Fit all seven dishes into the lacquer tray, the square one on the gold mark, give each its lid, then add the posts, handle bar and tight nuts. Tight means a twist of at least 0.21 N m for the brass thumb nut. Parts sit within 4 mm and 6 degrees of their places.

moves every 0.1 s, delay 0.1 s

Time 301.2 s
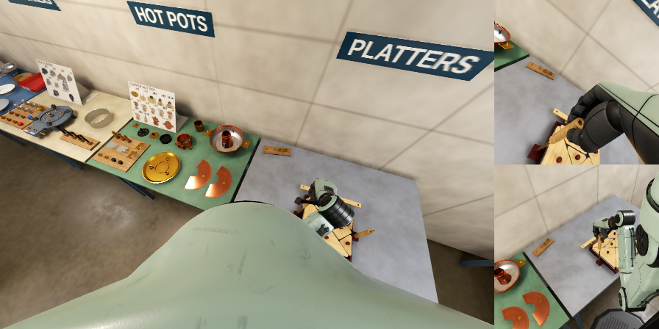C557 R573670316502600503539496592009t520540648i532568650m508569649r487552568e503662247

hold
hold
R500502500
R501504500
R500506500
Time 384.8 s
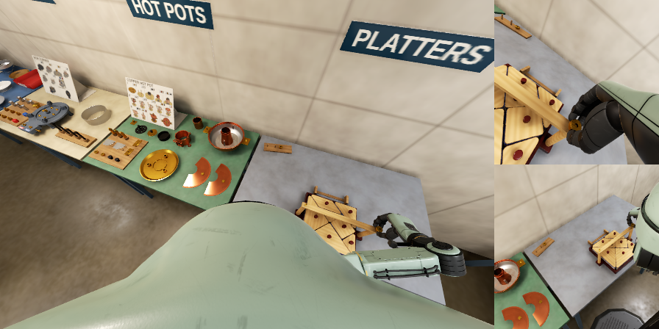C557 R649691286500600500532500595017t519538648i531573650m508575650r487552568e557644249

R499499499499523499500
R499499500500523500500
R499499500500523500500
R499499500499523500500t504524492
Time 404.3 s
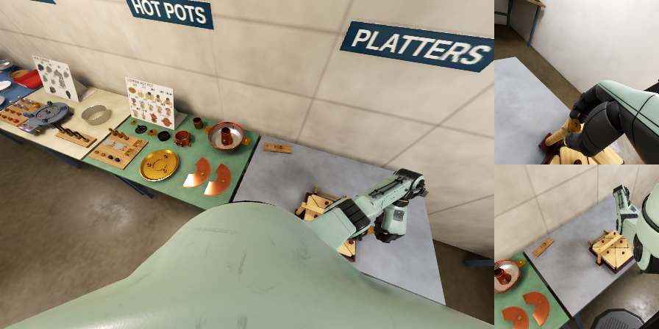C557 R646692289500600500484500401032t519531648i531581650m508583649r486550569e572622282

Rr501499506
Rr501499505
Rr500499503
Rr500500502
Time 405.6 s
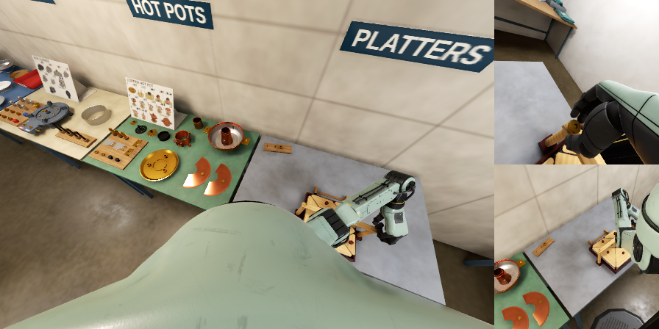C557 R646692287499600500522500403034t519530648i530583650m508583650r487549580e561635277

R499500500500466499500
R500500500500466499500
R500500500500466499500
R500501500501466500500
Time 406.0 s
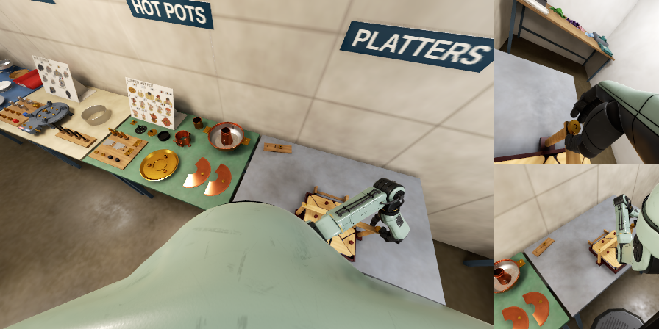C557 R646691287499600499568500427034t519530648i530583650m508583650r487549580e548646270

R499501500501466500500
R499501500501467500500
R500501500501467500500
R500500500501467499500
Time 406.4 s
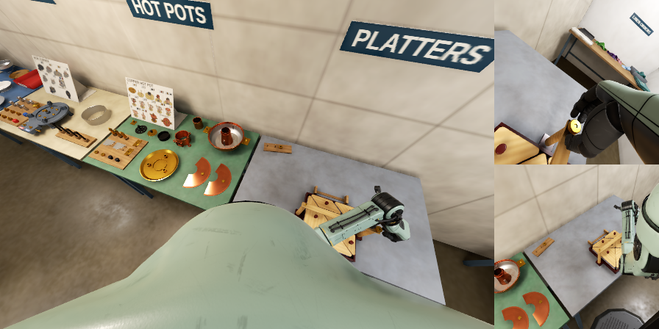C557 R647692286499600499596501470034t519530648i530583650m508583650r487549580e540652262

R500500499501468499500
R500501499501468500500
R501501499501468501500
R502500499501468501500
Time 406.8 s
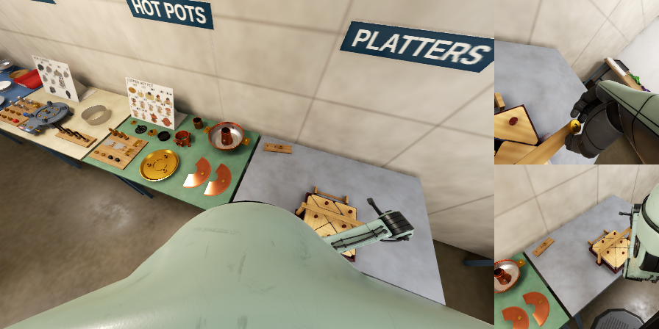C557 R647692286500600499598500520034t519530648i530583650m508583650r487549580e538654256

R501500500501467501500
R500500500501467500500
R500500500501466501500
R499500500501466501500
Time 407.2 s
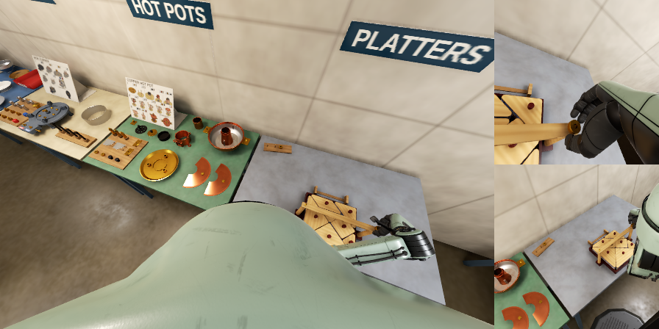C557 R648692286501600499576500564034t519530648i530583650m508583650r487549580e544652252

R500499500501466501500
R500500500501466501500
R501500500501466501500
R500500499500466502500
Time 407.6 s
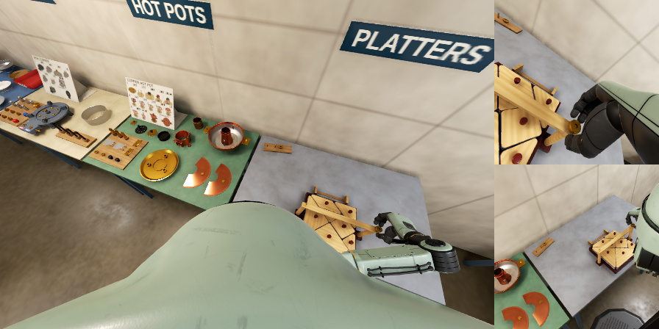C557 R649692287502600499534500594034t519530648i530583650m508583650r487549580e556645250

R500499499500466502500
R500499500500467501500
R500499501500469501500
R499499501500474501500
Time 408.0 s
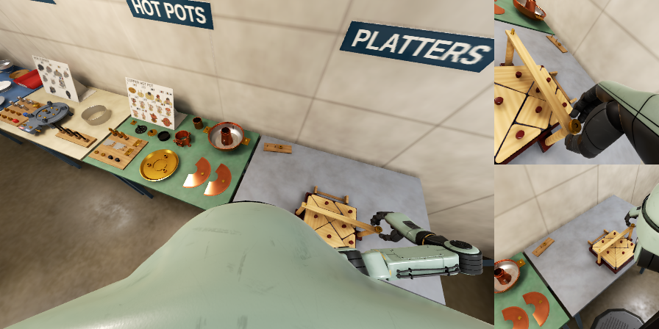C557 R649692288501600500483501599034t519530648i530583650m508583650r487549580e571632251

R499498500500480501500
R500499499500485500500
R501499499500490500500
R501499499
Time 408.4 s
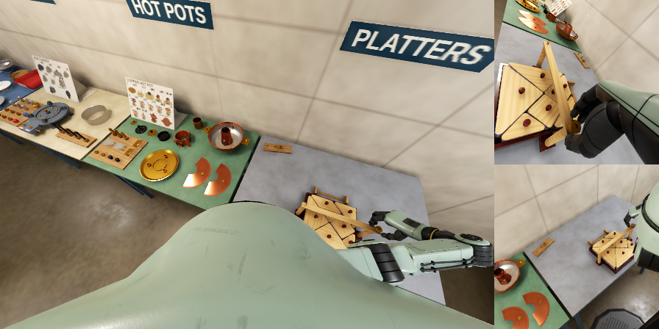C557 R649692288500600500452500588034t519530648i530583650m508583650r487549580e582620254

hold
hold
Rm500499500
Rt500503500i500497500m500495500
Rt500504500i500496500m500495500
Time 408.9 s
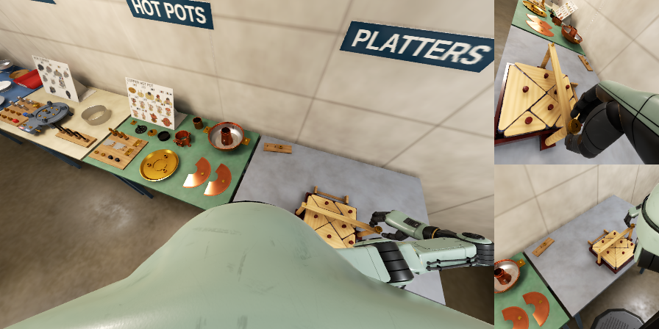C557 R649692288500600500449500586033t519530648i530583650m508582650r487549580e583617254

Rm500495500
Rt500503501i500496501m500495500
Rt500503500i500496500m500498499
Rt500504500i500495500m500500499
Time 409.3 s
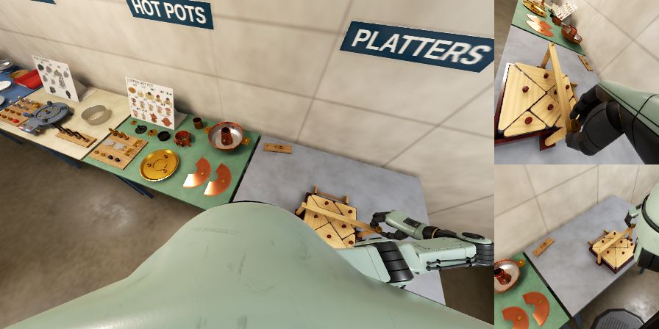C557 R649692288500600500449500586024t520534649i530578650m508577650r487549580e583618254

Rt500505500i500494500
Rt500502499i500499499m500498499
Rt501515495i499493497m499491497r500500498
Rt502524491i498488495m499487495r500500496
hold
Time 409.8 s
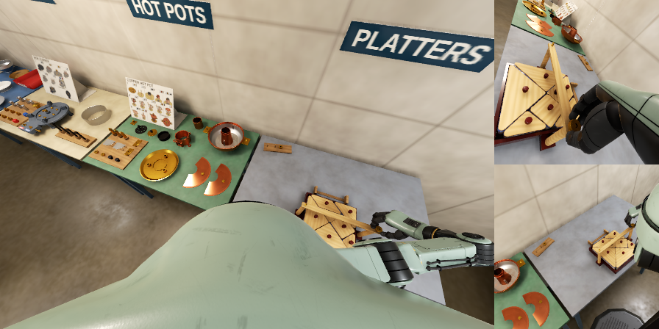C557 R649692288500600500449500586020t520537648i531576650m508576649r487549579e583618254

Rt502523492i498488496r500500496
Rt502523492m500488496r500500497
Rt502524492i498487496r500500497
Rm499488495r500500497
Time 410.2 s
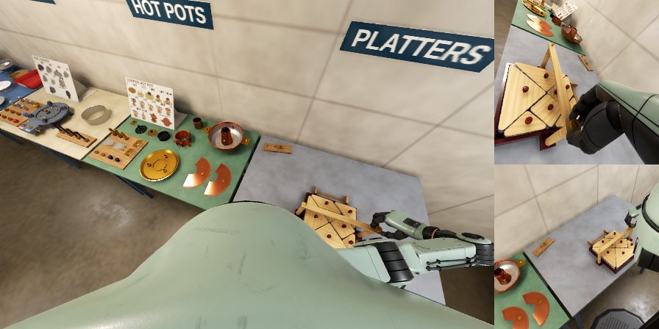C557 R649692288500600500449500586018t520538648i531575649m508575649r487549574e583618254

Rt502525491r500501497
Rt503526491i498487496m499487495r500501497
Rt503527490i498486495r500501497
Rm500487494
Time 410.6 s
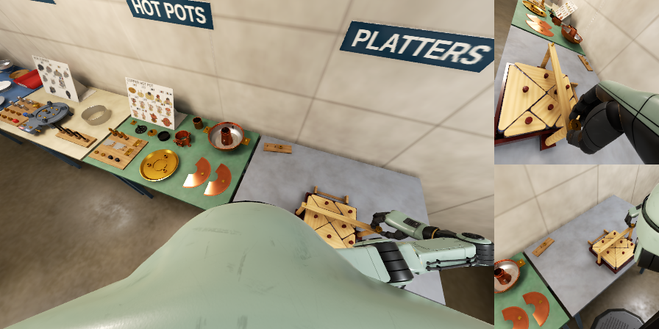C557 R649692288500600500449500586017t520538648i531575650m507574649r487550570e583618254

R500499500500503500500t503528489i498485495r500501498
R500499500500508500500t503529489m500486494r499502499
R500499500500515500500i497485495
R500499500500520500500t503530488
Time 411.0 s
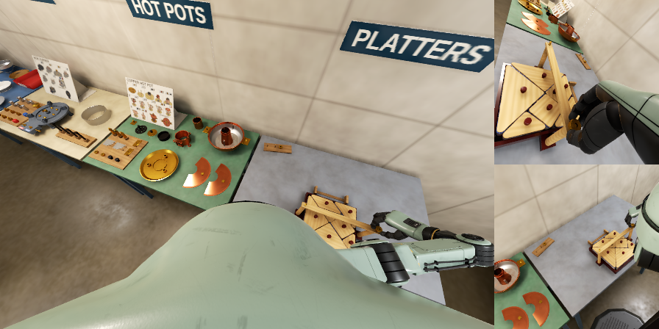C557 R649692288500600500452500588017t520538648i531574649m508574649r487550568e581620253

R499499500500523500500t503531488
R500499500500524499500t504531487i497484494
R500499500500523499500m499485493
R499499500500523500500
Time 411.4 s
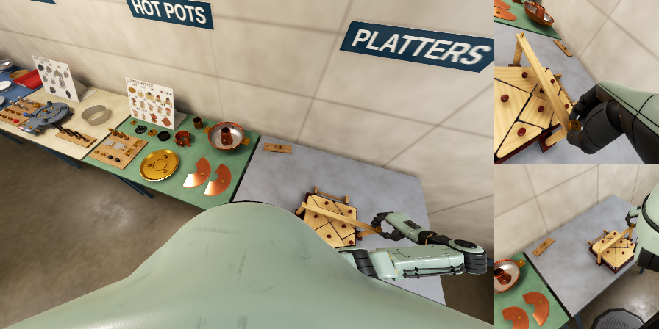C557 R649692287500600500486500599017t519538648i531574650m508574649r486552568e571633251

R499499500500523500500
R499500500500523500500
R499499500500524500500
R499499500500523499500
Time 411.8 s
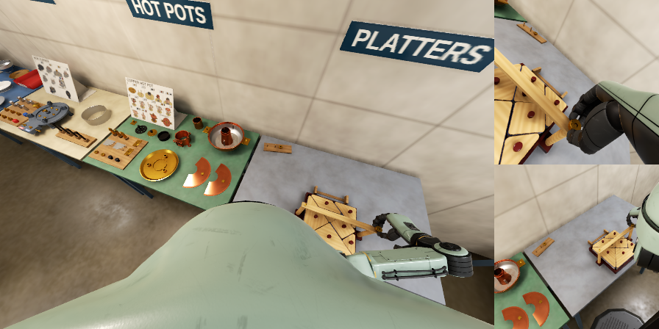C557 R649692287500600500517500599017t519539648i531574650m507574649r486552568e560642250

R499499500500523499500
R499499500500523500500
R499499500500523500500
R499499500499523500500
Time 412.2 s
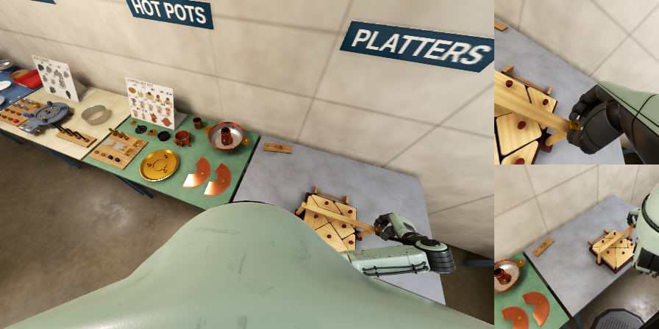C557 R648692286500600500551500586016t519539648i531574650m507574649r486552568e550648250

R499499500499523500500
R499499501500524500500
R499499501500524499500
R499499501499523499500
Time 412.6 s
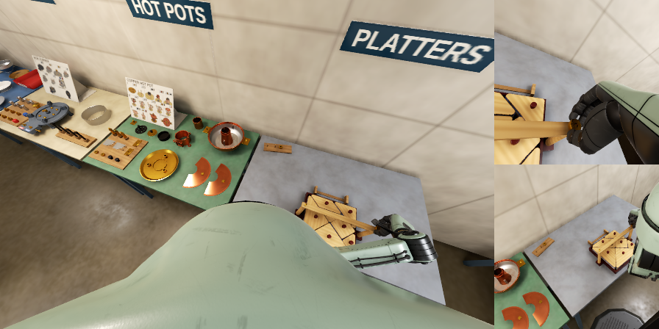C557 R648692286500600500578500563016t519539648i531574650m507574649r486552568e542652252

R499499501499523500500
R499499501500523500500
R499499501500523500500
R499499501500523500500
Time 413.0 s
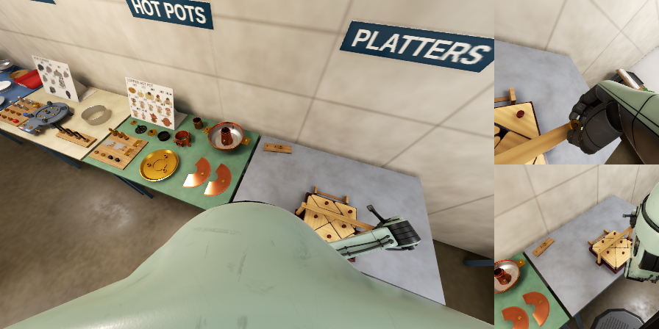C557 R647692286500600500596500527016t519539648i531574650m507574649r486552568e537654255

R499499501499523500500
R499499501499524501500
R499499500500524501500
R499499500500523500500t504530488i497482494
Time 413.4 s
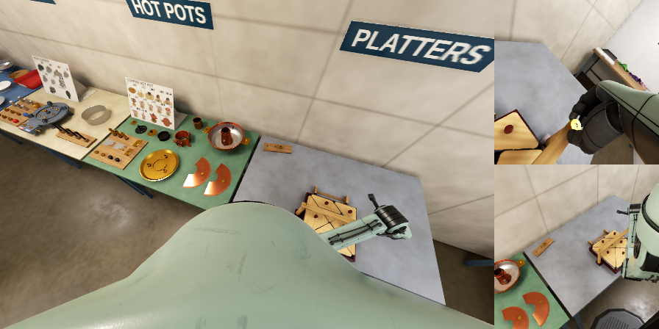C557 R647692286500600500600500496016t519539648i531575650m507574649r486552568e537654258

R499499501499519500500
R499499501499515501500
R499499500500509501500
hold
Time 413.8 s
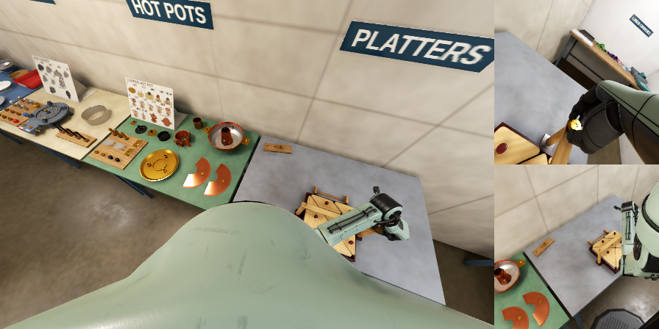C557 R646692286500600500593500463016t519539648i531575650m507574649r486552568e539652262

hold
hold
R499499500500505500500
R499499500500511500500
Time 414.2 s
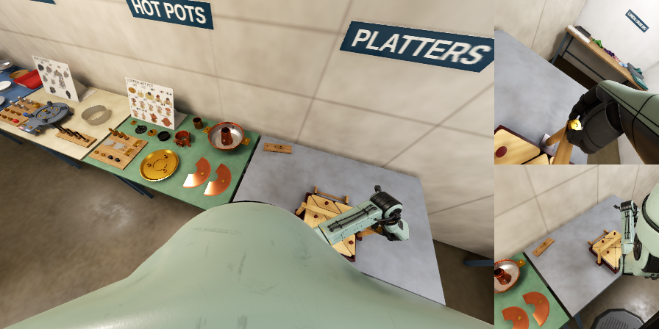C557 R646692286500600500591500459016t519539648i531575650m507574649r486552568e540652263

R499499501500518501500
R499500501500523501500
R499500500500525500500
R499500500499525501500
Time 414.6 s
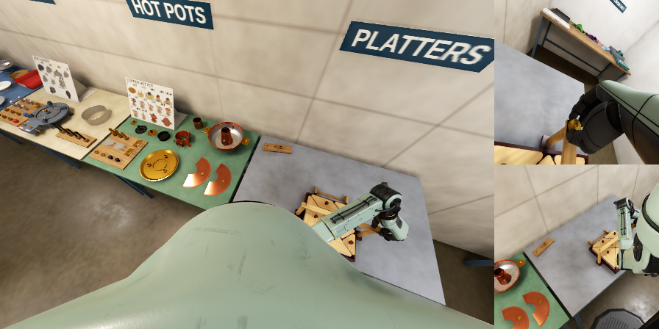C557 R646692287500600500576500435016t519539648i531575650m507574649r486552568e544649267

R499500500499525501500
R499499500500524501500
R499499500500524501500
R499499500500525501500
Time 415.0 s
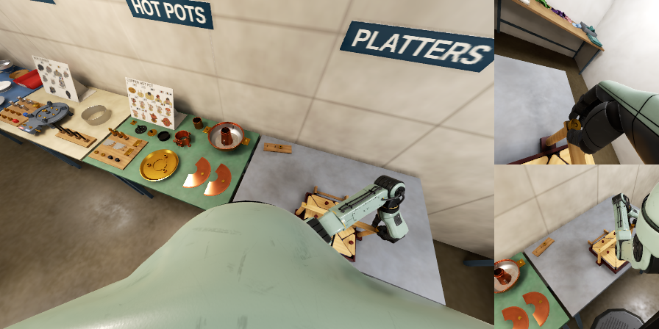C557 R645692287500600500547500412016t520539648i531575650m507574649r486552568e552643273

R499499500500525500500
R500499500500524500500t503530488i497481493m500486494
R500499500500524501500
R500499500501524501500
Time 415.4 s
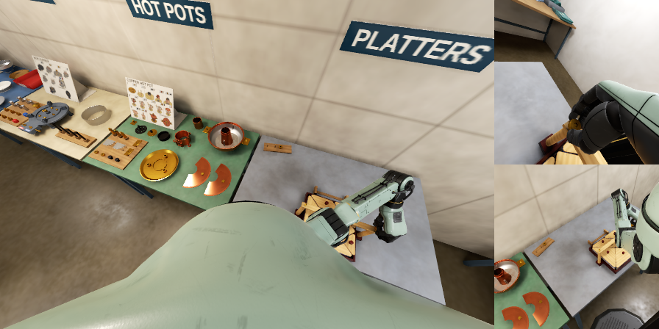C557 R646692288500600500511500401016t519539648i531574650m507574649r486552568e562633278

R500499500501519500500
R499499500500514500500
hold
R499499500500502501500
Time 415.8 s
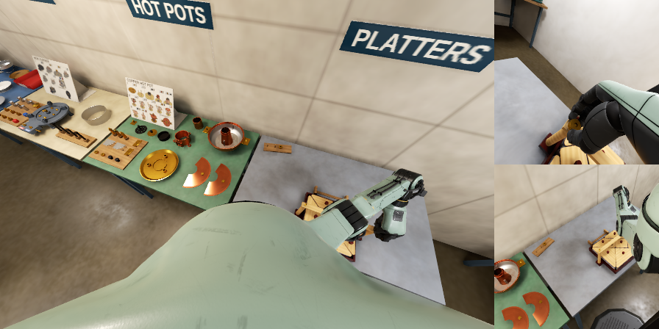C557 R646692289500600500484500401016t519539648i532574650m507574649r486552568e571623281

hold
R499499500501500500500
hold
hold
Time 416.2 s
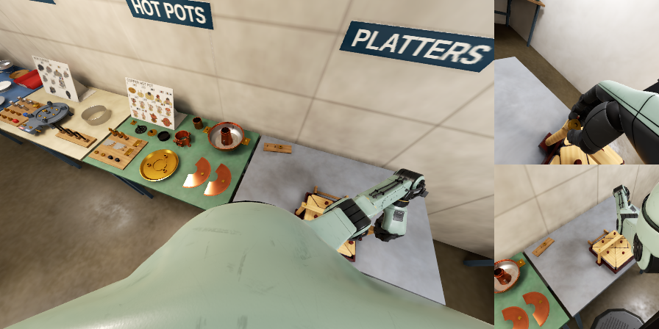C557 R646692289500600500483500401016t519539648i532574650m507574649r486552568e572621282

Rt504527490i496483493m500488495
Rt503520494i496486495m501491497r500500499
Rt502514496i497489496m501494498
Rt502511497i498492497m500496498
Rt501509498i499494498m500497499
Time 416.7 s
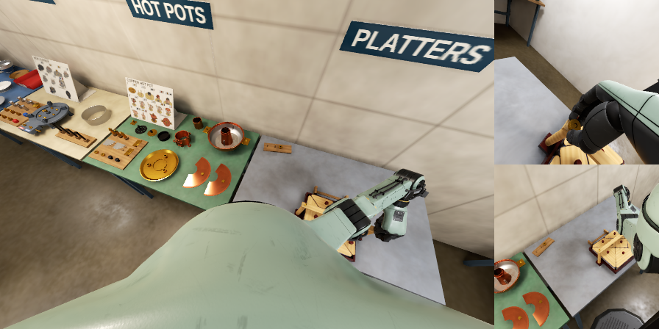C557 R646692288500600500483500401018t519538648i530574650m508574649r486552567e572622282

Rt501507498i499495498m500498499
Rt501505499i499496499
Rt500502500i499498500m500499500
Rt500499500i499500500m500499500
Rm500501500
Ri500500499
Rt500499500i500500499m500501500
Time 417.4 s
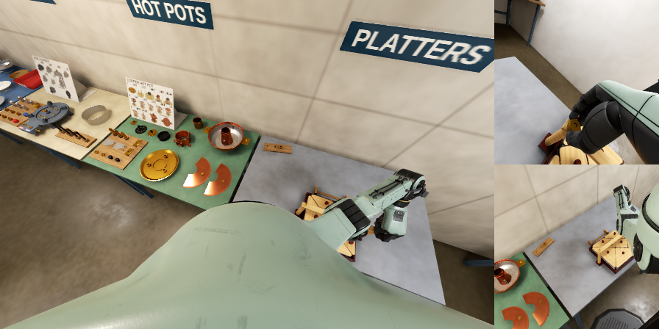C557 R646692289500600500484500401022t520536648i530577650m508576650r486552567e572622282

Rt500497500i500502500m500503500
Rt500494500i500506500m500507500r500498504
Ri500506500m500507500r501497507
Ri500504500m500504500r501498509
Ri500501500r500499507
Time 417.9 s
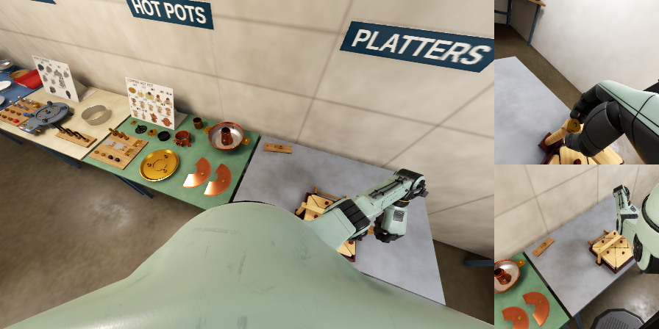C557 R646692289500600500484500401032t520531648i531582650m508582650r486550571e572622281

Ri500499500m500499500r500500505
Rr500500503
Rr500500502
hold
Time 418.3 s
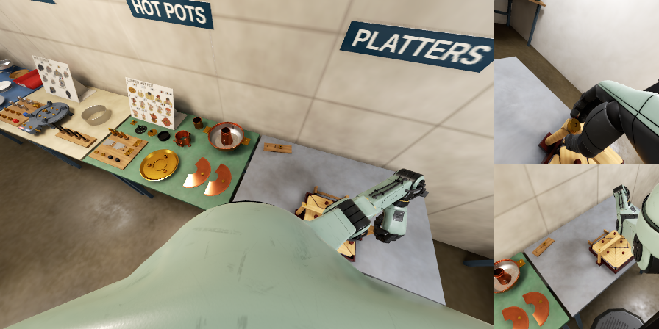C557 R646692289500600500484500401034t520530648i531583650m508583650r487549579e572622281

R500500500500499500500
R500500499500496500500
R500501498500492500500
R499501498500486500500
R499500499500481500500
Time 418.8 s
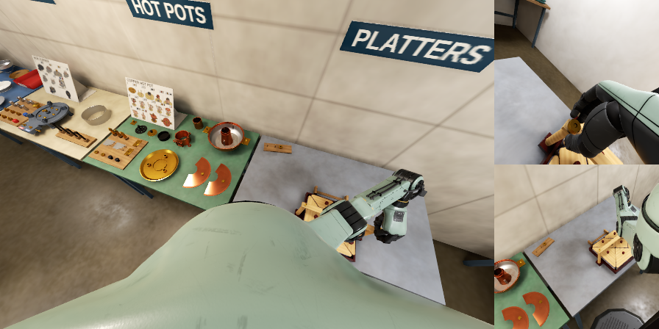C557 R646692288500600500490500401034t520530648i531583650m508582650r486549579e570624281

R499500500500475500500
R500500501500469499500
R499500500500466499500
R499500499500466499500
